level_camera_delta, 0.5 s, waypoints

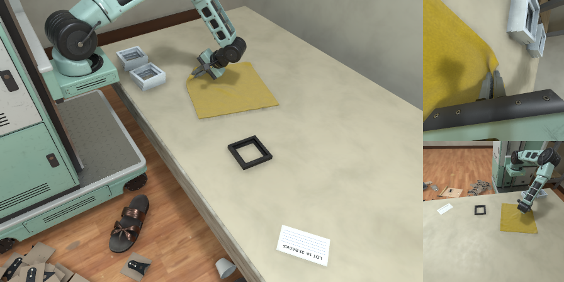R -68 758 1130, -68 67 30, -61 -74 26, 5. Camera 781, 0 72 70, 100 0 0

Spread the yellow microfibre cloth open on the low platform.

R492499504500500500515
